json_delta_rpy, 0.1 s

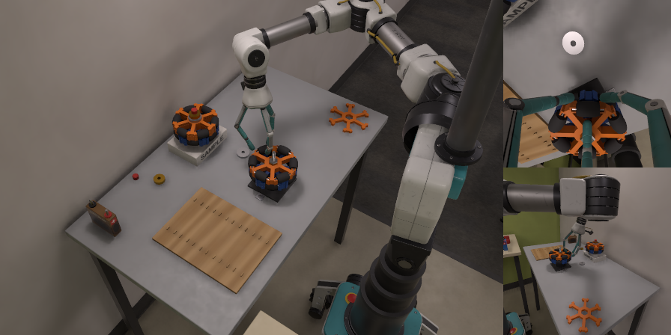R 479 -151 898, -20 18 -96, -92 -36 12, 46, tips 0 -29 199, 25 15 199, -26 15 200. Base. Camera 102 744 1931, 27 -59 -76, -91 -42 0

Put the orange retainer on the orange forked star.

{"arm": {"position": {"x": -7.0, "y": -16.6, "z": 4.5}, "rotation": {"roll": -0.5, "pitch": -0.7, "yaw": 3.4}, "grip": 0.36, "thumb": {"thumb_x": 0.0, "thumb_y": -5.7, "thumb_z": -0.4}, "index": {"index_x": 5.2, "index_y": 2.6, "index_z": 0.0}, "middle": {"middle_x": -4.7, "middle_y": 2.6, "middle_z": 0.0}}}
